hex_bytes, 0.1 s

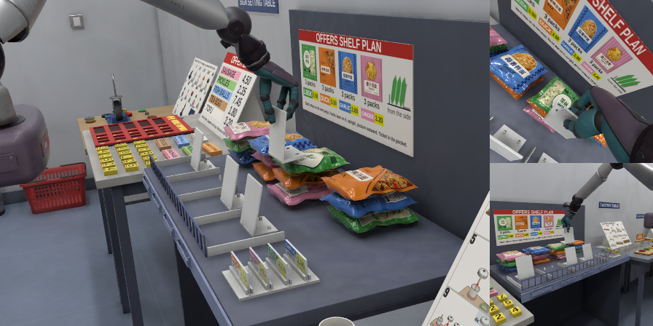R 47 313 1339, -9 99 -5, 91 10 40, 0, tips 15 37 125, 21 52 126, 4 52 124, -13 49 122, -28 49 109. Base. Camera 527, -3 30 95, 100 8 0

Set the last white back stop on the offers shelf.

90C7AF83F81B7FF813FFF800800800800800800800800800800800800800800800800800800
